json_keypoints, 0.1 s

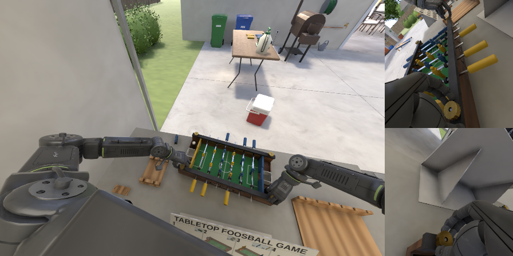R 400 -261 101, 0 0 -100, -90 43 0, 18, tips 12 23 105, 20 54 105, 5 54 105, -8 36 47, -18 35 43. L 384 192 102, -2 2 -100, -42 91 3, 38, tips 13 -14 104, 20 -64 105, 5 -65 105, -8 -35 53, -18 -33 47. Base. Camera 127 28 747, 62 24 -75, 36 -93 0
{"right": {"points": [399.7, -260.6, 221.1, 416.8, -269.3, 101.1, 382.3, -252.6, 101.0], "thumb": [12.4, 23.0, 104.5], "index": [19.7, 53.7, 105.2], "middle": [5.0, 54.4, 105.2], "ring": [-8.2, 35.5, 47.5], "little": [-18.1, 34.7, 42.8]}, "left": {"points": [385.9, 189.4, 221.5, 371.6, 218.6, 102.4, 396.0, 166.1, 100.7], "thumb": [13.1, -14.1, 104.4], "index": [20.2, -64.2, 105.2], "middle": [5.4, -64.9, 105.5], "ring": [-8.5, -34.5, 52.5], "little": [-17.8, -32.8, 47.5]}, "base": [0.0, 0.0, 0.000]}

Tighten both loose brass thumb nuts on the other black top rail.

{"right": {"points": [399.4, -259.8, 221.1, 409.9, -265.3, 101.1, 388.7, -255.2, 101.1], "thumb": [12.1, 37.8, 100.4], "index": [18.6, 46.0, 103.0], "middle": [4.9, 49.9, 103.7], "ring": [-8.3, 35.0, 48.0], "little": [-17.8, 34.1, 43.2]}, "left": {"points": [385.0, 188.9, 223.0, 360.1, 205.0, 103.2, 408.6, 173.3, 102.9], "thumb": [13.0, -14.2, 104.5], "index": [20.2, -64.3, 105.2], "middle": [5.3, -65.0, 105.4], "ring": [-8.5, -35.0, 53.9], "little": [-17.3, -32.7, 48.3]}}
